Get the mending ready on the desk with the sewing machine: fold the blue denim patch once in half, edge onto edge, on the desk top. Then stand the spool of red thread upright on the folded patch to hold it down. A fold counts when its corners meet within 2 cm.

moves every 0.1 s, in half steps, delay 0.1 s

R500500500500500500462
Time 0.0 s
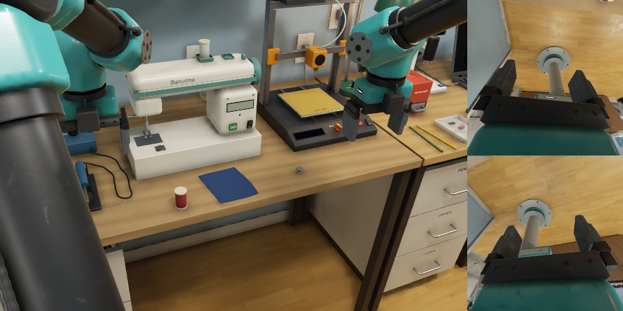C535 R572613434500600500596500528094 L441611407500600500595500530094

R484510509500488500500
R459528523500472500500
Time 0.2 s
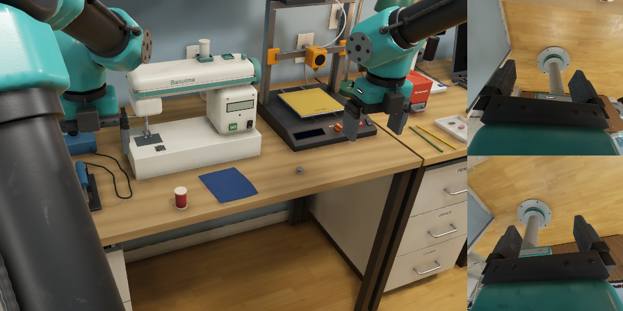C535 R572613434500600500596500529087 L441611407500600500595500530094

R439542537500458500500
R431548542500450500500
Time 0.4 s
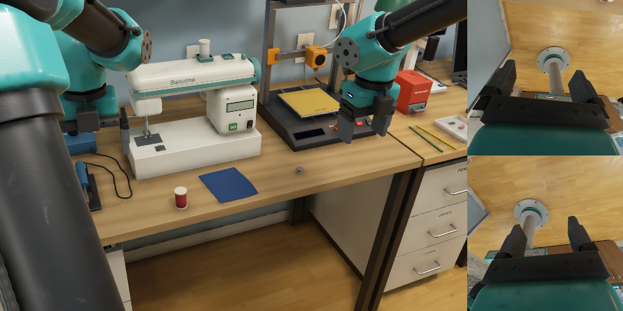C535 R566617437500600500591500542069 L441611407500600500595500530094

R425550545500448500500
R423550546500446500500
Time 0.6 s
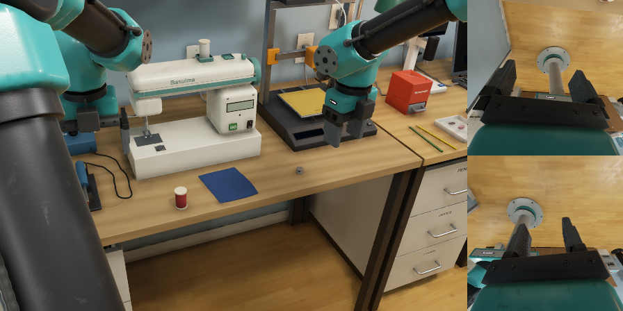C535 R558622442500600500581500559056 L441611407500600500595500530094

R423550546502446501500
R421552545502446501500
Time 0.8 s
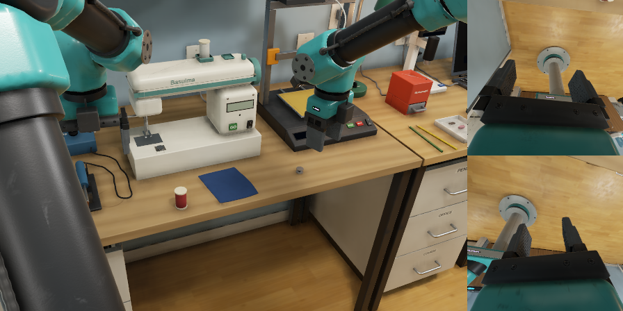C535 R550628447501600500567500574056 L441611407500600500595500530094

R424552544500446500500
R423552546500446500500
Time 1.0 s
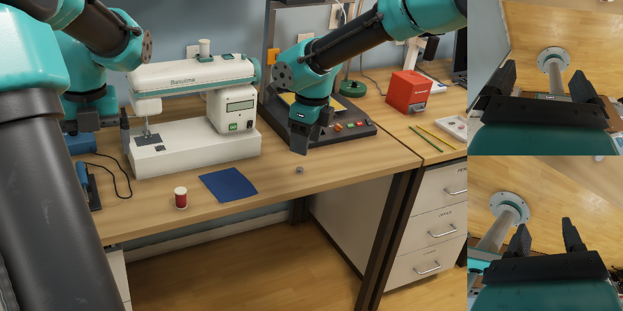C535 R541633452501600500550500587056 L441611407500600500595500530094

R423550546501446503500
R424550544501446503500
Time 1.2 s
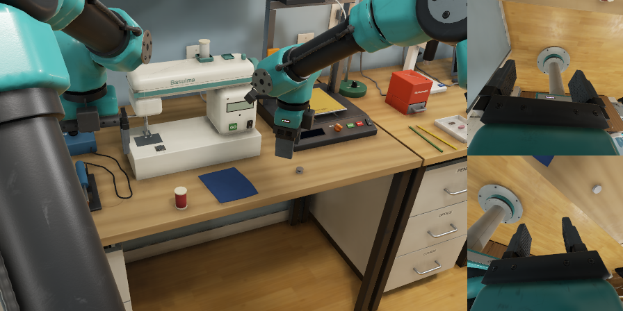C535 R533639458501600500531500595056 L441611407500600500595500530094

R428554543502446501500
R433558541502446501500
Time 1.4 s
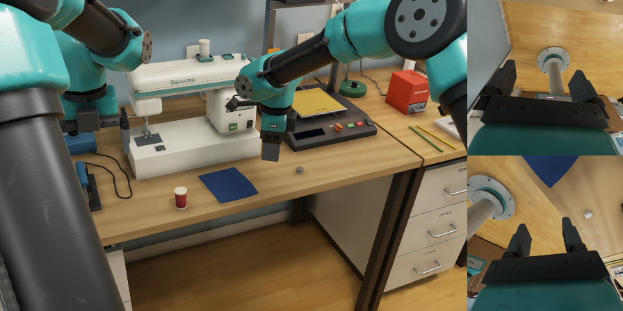C535 R524645462500600500510500599056 L441611407500600500595500530094

R436564538500446500500
R440568535500446500500
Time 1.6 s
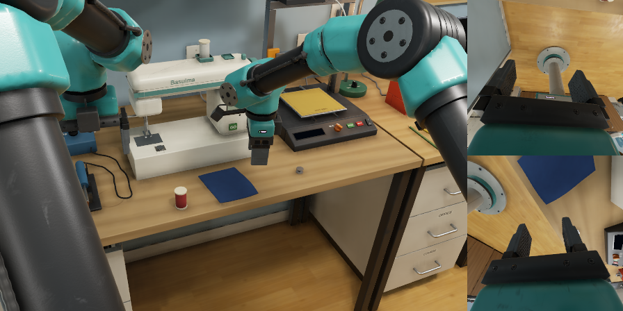C535 R517651467500600500490500599056 L441611407500600500595500530094

R447568531502448501500
R455566528502452501500
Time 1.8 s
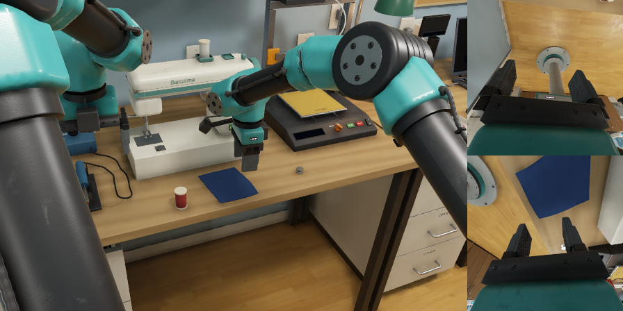C535 R511659471500600499469501595056 L441611407500600500595500530094

R462562522502460501500
R470554517502468501500
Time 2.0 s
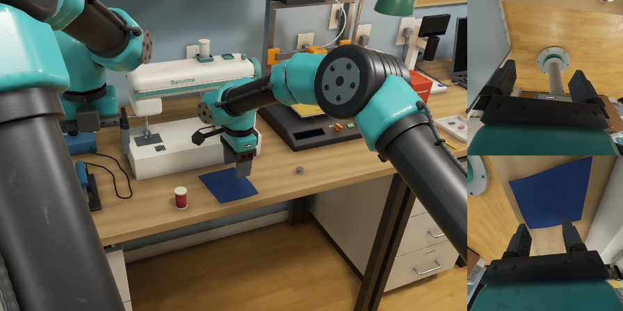C535 R506667474500600500453500588056 L441611407500600500595500530094

R483546511500480500500
R494540504
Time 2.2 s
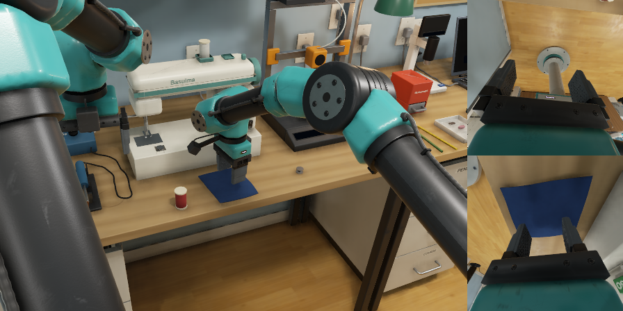C535 R503672475500600500443500582056 L441611407500600500595500530094

R499526502
R500514500
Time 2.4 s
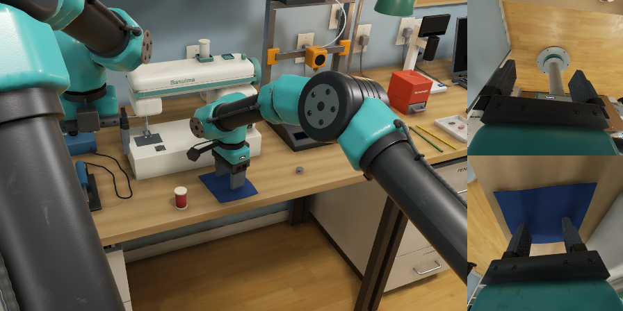C535 R503676475500600499442501582056 L441611407500600500595500530094

hold
hold
